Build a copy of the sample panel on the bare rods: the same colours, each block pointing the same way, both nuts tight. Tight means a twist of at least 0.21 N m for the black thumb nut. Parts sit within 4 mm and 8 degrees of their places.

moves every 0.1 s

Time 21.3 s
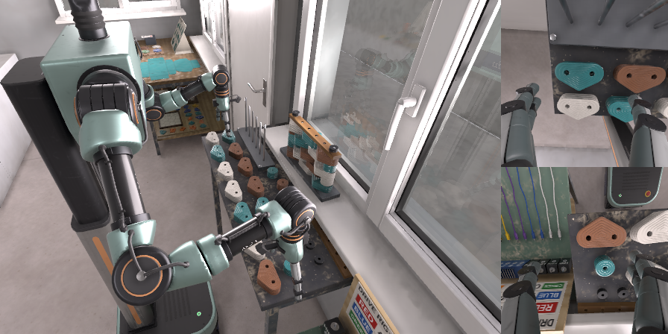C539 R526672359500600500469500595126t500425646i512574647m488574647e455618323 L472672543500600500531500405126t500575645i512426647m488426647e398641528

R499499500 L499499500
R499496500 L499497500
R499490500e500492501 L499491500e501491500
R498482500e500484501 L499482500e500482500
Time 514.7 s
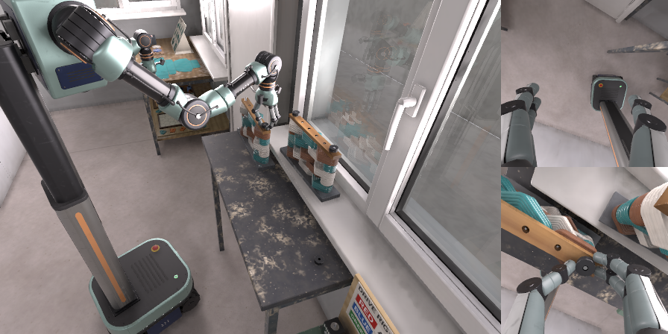C539 R516645500498600501580502440025t500479645i512520646m488520646e456606452 L382651593500600500566500425126t500575645i512426647m488426647e320619551

R500499498500474500500
R500499498500470500500
R500499498500468500500
R500499499500468500500
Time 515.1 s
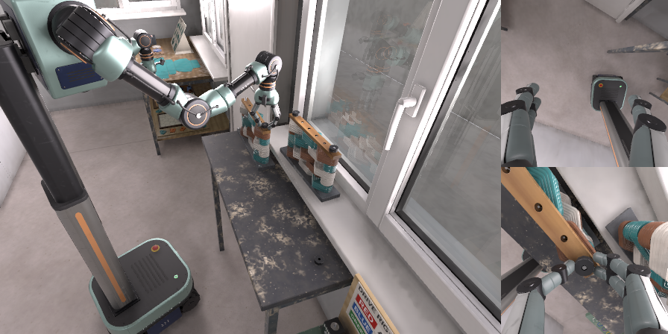C539 R516645499498600500596502473025t500478645i512520646m488520646e456606452 L382651593500600500566500425126t500575645i512426647m488426647e320619551

R500499499501472500500t500499500
R500499499501484500500i500501500m500501500
R500499498500495500500
hold
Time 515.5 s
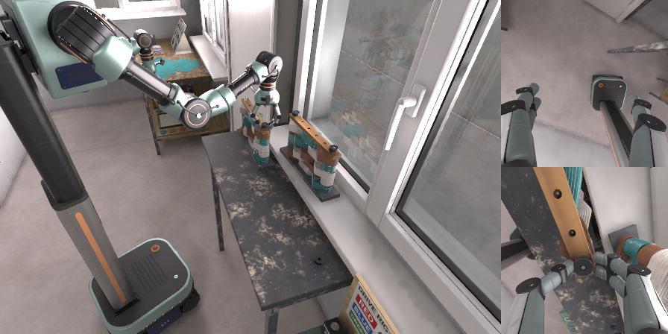C539 R516645499498600500600502505026t500477645i512521646m488521646e456606452 L382651593500600500566500425126t500575645i512426647m488426647e320619551

Rt500501500
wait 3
Rt500501500i500496500m500496500
Rt500499500
Rt500499500
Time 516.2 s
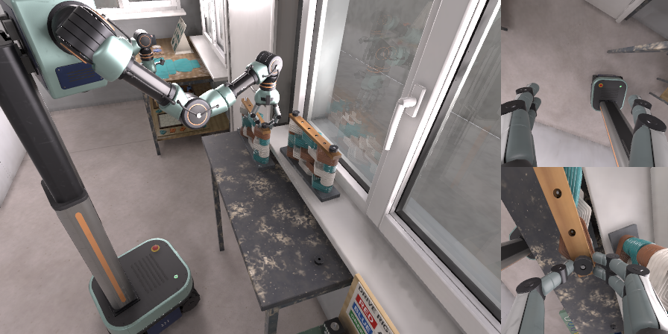C539 R516645499498600500600502505024t500477646i512519646m488519646e456606453 L382651593500600500566500425126t500575645i512426647m488426647e320619551

Rt500500499i500496500m500496500
Rt500501500i500496500m500496500
Rt500500501i500496500m500496500
Rt500499500i500496500m500496500
Rt500503499i500499499m500499499
Rt500515494i500490496m500490496
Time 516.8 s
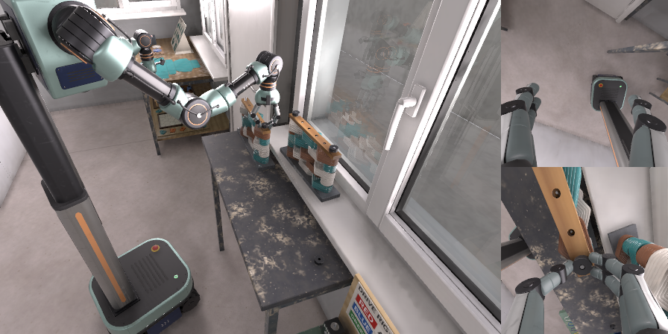C539 R517645499498600500600502505020t500477645i512514646m488515646e456606452 L383651593500600500566500425126t500575645i512426647m488426647e320619551

Rt500526489i500482492m500482492
Rt500529486i500479490m500478490
Rm500481491
Rt500527486i500479490m500480490
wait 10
R499499499
hold
hold
hold
hold
hold
hold
hold
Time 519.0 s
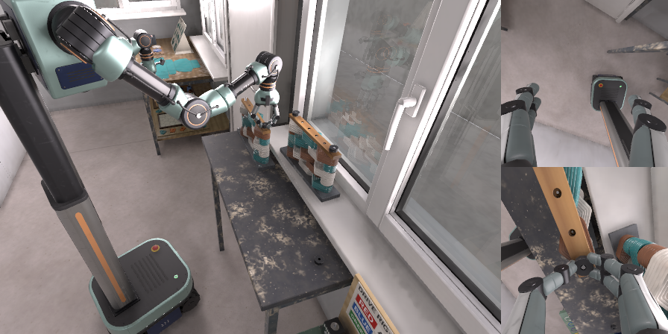C539 R516645499498600500600502505012t500482644i512511645m488511645e456606452 L383651593500600500566500425126t500575645i512426647m488426647e320619551

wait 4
R499498499500501500500
R499498499500505500500
R499499499500509500500
R499499499500511500500
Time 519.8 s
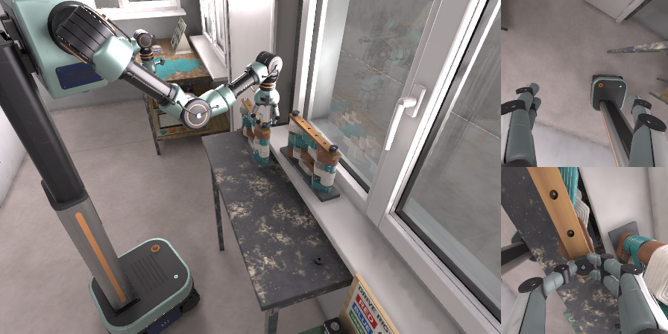C539 R516645499498600500600502498012t500482644i512511645m488511645e456606452 L383651593500600500566500425126t500575645i512426647m488426647e320619551

R499498499500511500500
R499498499500511500500
R499499499500511500500
R499499499500508500500
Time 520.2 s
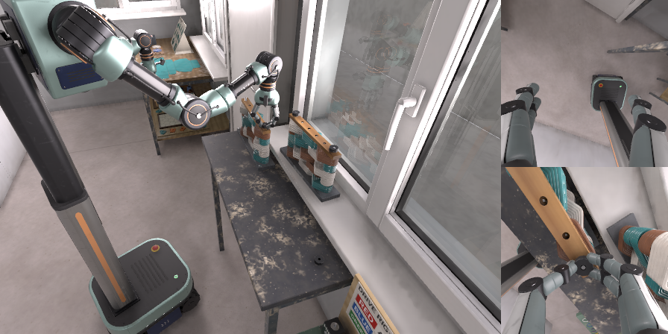C539 R516645499498600500598502483012t500482644i512511645m488511645e456606452 L383651593500600500566500425126t500575645i512426647m488426647e320619551

R499498499500505500500
R499498499500505500500
R499499499500505500500
R499499499500504500500
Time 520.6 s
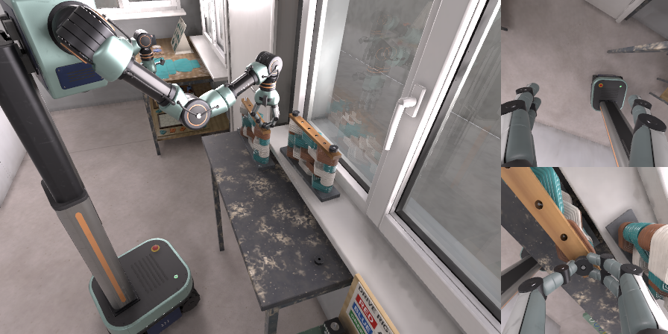C539 R516645499498600500597502476012t500482644i512511645m488511645e456606452 L383651593500600500566500425126t500575645i512426647m488426647e320619551

R499498499500504500500
R499498499500504500500
R499499499500504500500
R499499499500499500500
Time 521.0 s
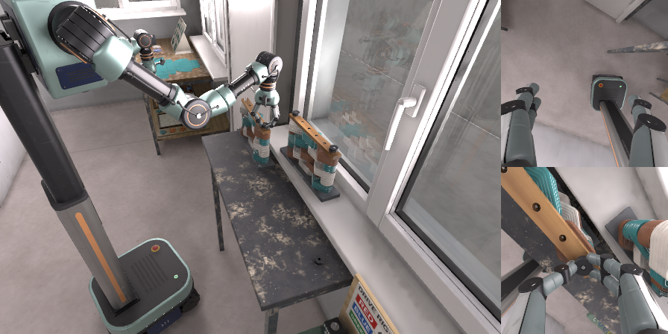C539 R516645499498600500596502472012t500482644i512511645m488511645e456606452 L383651593500600500566500425126t500575645i512426647m488426647e320619551

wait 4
Rt500518492i500487494m500486494
Rt500504499i500497499m500497499
Rt500499500i500501500m500501500
Rt500498500i500502500m500502500
Rt500497500i500503500m500502500
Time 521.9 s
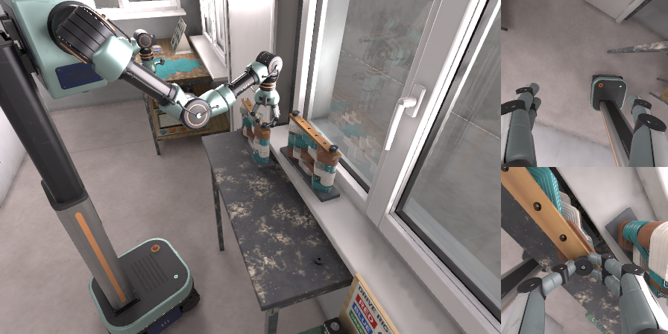C539 R516645499498600500596502474017t500479644i512513645m488514645e456606452 L382651593500600500566500425126t500575645i512426647m488426647e320619551

hold
hold
Rt500501500
Rt500502500i500504500m500504500
Rt500501500i500505500m500505500
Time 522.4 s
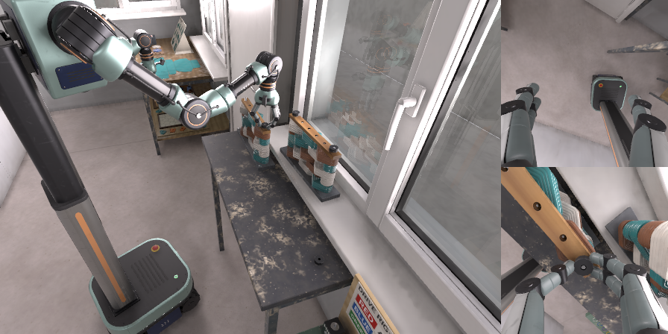C539 R516645499498600500596502473020t500478645i512516645m488516646e456606452 L382651593500600500566500425126t500575645i512426647m488426647e320619551

hold
Ri500503501m500503501
Rt500499501
hold
Rm500501500
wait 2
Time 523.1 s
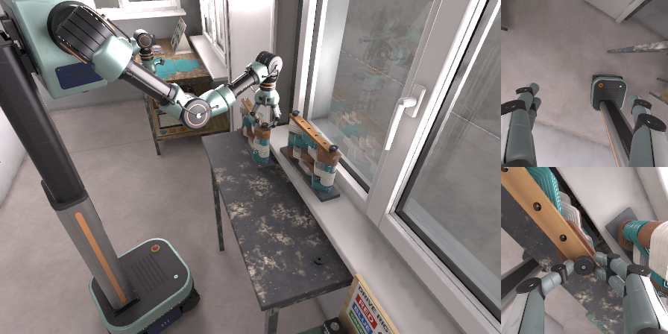C539 R516645499498600500596502473026t500477646i512521646m488520646e456606452 L382651593500600500566500425126t500575645i512426647m488426647e320619551

R499497499500498500500t500497500i500504500m500506501
R499496499500494499500t500496500m500507501
R498496500501491499500t500497500m500505501
R497498500501488499500m500501500
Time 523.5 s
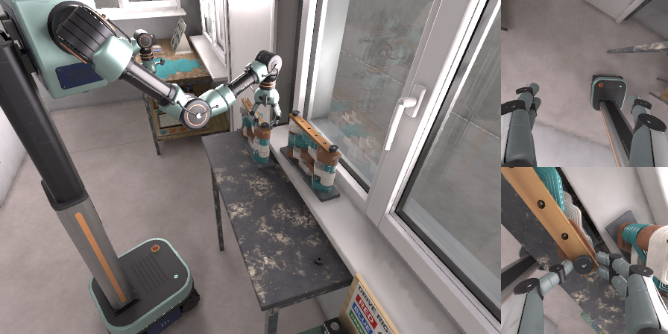C539 R516644499499600500598501481034t500474646i512524646m488526647e456606452 L383651593500600500566500425126t500575645i512426647m488426647e320619551

R498498499500487499500
R498499499500488499500
R499499499500492500500
R499499499500497500500
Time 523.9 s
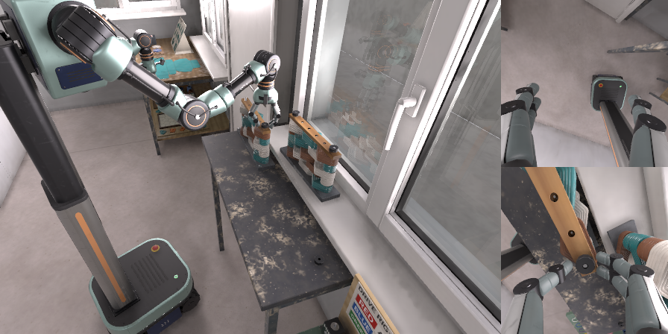C539 R516644499500600500600500497034t500474646i512525646m488525647e455607452 L382651593500600500566500425126t500575645i512426647m488426647e320619551

hold
hold
Rt500505500i500496500m500496500
Ri500495500m500495500
Rt500505500m500495500
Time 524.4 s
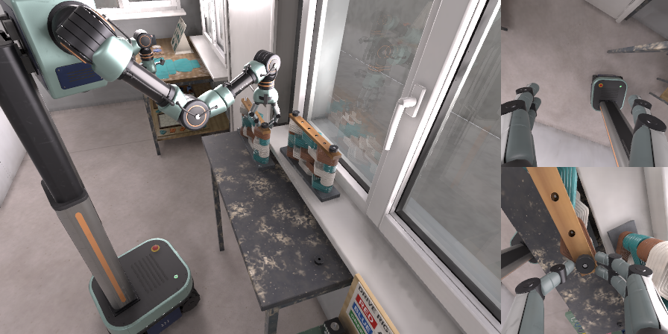C539 R516644499500600500600500497028t500477646i512522646m488523647e455607452 L382651593500600500566500425126t500575645i512426647m488426647e320619551

Rt500505500i500495500m500495500
Rt500503500i500495500m500495500
Rt500500499i500495500m500495500
Rt500506498i500497499m500496499
Rt500517494i500490496m500489496
Rt500526488i500483492m500482492
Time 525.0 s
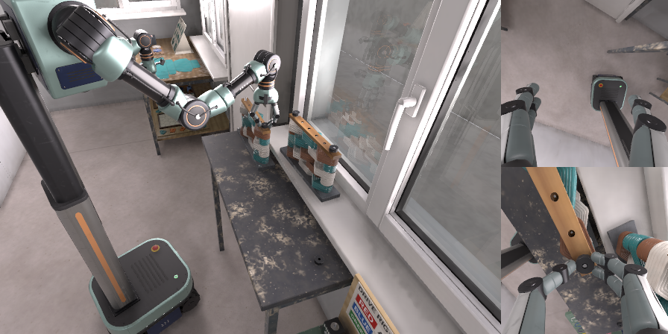C539 R516644499500600500600500497020t500480645i512517646m488518647e455607452 L383651593500600500566500425126t500575645i512426647m488426647e320619551

Rt500527487i500482492m500481492
Rt500527487i500481492m500480491
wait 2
R500499499500501500500
R500499499500503500500
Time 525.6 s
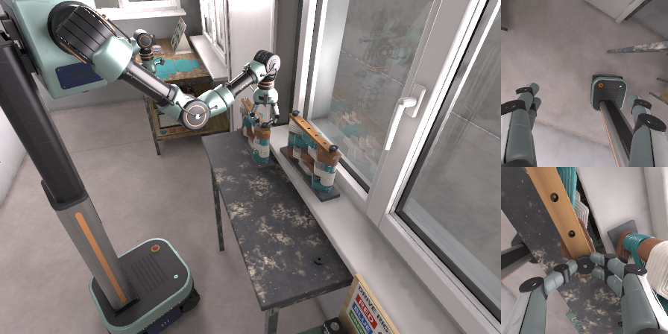C539 R516644499500600500600500496019t500481645i512517646m488518646e455607452 L382651593500600500566500425126t500575645i512426647m488426647e320619551

R500499499500503500500
R500499499500503500500
R500498499500503500500
R500498499500504500500
